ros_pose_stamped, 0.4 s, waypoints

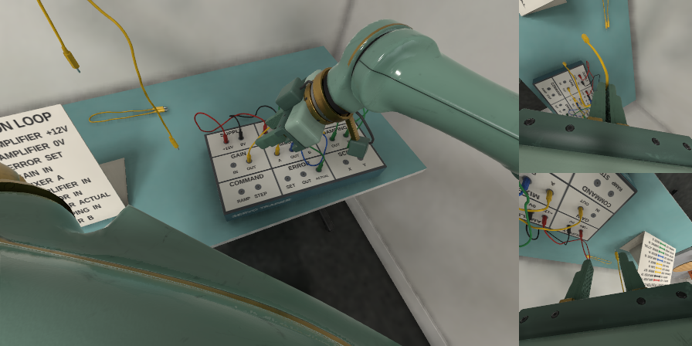R 382 131 285, -3 61 -79, -100 -6 -1, 40. L 332 427 493, 43 15 -89, 86 23 46, 3. Base. Head 26 60. Camera 134 29 606, 45 21 -87, 43 -90 0
right_pose: {position: {x: 0.3819, y: 0.1306, z: 0.2849}, orientation: {x: -0.690, y: 0.648, z: 0.233, w: 0.224}}
right_gripper: {position: 0.0396}
left_pose: {position: {x: 0.3322, y: 0.4273, z: 0.4927}, orientation: {x: 0.587, y: 0.775, z: 0.197, w: 0.129}}
left_gripper: {position: 0.0029}
base: {forward: 0.0000, left: 0.0000, turn_left: 0.000}
head: {pan: 0.448, tilt: 1.052}

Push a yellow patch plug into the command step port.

right_pose: {position: {x: 0.3810, y: 0.1356, z: 0.2851}, orientation: {x: -0.688, y: 0.647, z: 0.238, w: 0.225}}
left_pose: {position: {x: 0.3552, y: 0.3249, z: 0.5275}, orientation: {x: 0.645, y: 0.710, z: 0.211, w: 0.188}}
left_gripper: {position: 0.0000}
base: {forward: -0.0001, left: -0.0001, turn_left: 0.000}
head: {pan: 0.447, tilt: 1.053}
